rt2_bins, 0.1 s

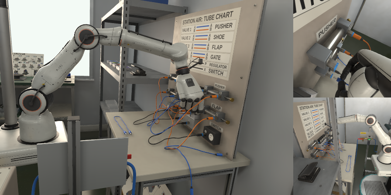R 732 -260 1018, 27 26 -93, -12 -95 -30, 0, tips 25 52 155, 26 78 157, 9 64 89, -14 61 79, -31 60 72. Base. Camera 74 -988 1311, 46 85 -24, 88 -46 8

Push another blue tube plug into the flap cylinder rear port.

0 129 128 128 128 128 128 254 128 128 128 128 128 128 128 128 128 128 128 128 128 128 128 128 128 128
